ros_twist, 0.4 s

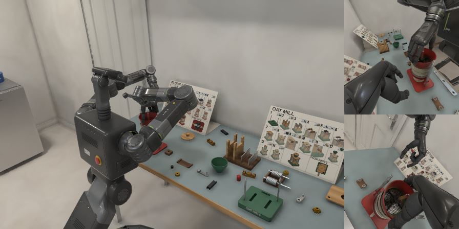R 373 131 213, -1 1 -100, 91 42 -1, 96, tips 16 -17 121, 21 109 122, 4 104 126, -12 101 122, -28 101 104. L 500 235 227, -48 -3 -88, -5 100 -1, 23, tips 15 -20 125, 15 -73 126, 7 -44 74, -10 -40 66, -21 -39 60. Base. Camera -559 -1059 991, 61 64 -46, 70 -71 -6

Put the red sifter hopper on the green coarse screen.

right_twist: {linear: {x: 0.002, y: 0.001, z: -0.006}, angular: {x: 0.00, y: 0.00, z: 0.00}}
right_gripper: {position: 0.095}
right_thumb: {thumb_x: 0.006, thumb_y: -0.021, thumb_z: -0.003}
right_index: {index_x: 0.004, index_y: 0.019, index_z: -0.005}
right_middle: {middle_x: -0.001, middle_y: 0.018, middle_z: -0.001}
right_ring: {ring_x: -0.001, ring_y: 0.010, ring_z: -0.001}
right_little: {little_x: 0.000, little_y: 0.000, little_z: 0.000}
left_twist: {linear: {x: 0.000, y: 0.000, z: 0.000}, angular: {x: 0.00, y: 0.00, z: 0.00}}
left_gripper: {position: 0.023}
left_thumb: {thumb_x: 0.000, thumb_y: 0.000, thumb_z: 0.000}
left_index: {index_x: 0.000, index_y: 0.000, index_z: 0.000}
left_middle: {middle_x: 0.000, middle_y: 0.000, middle_z: 0.000}
left_ring: {ring_x: 0.000, ring_y: 0.000, ring_z: 0.000}
left_little: {little_x: 0.000, little_y: 0.000, little_z: 0.000}
cmd_vel: {linear: {x: 0.000, y: 0.000}, angular: {z: 0.000}}
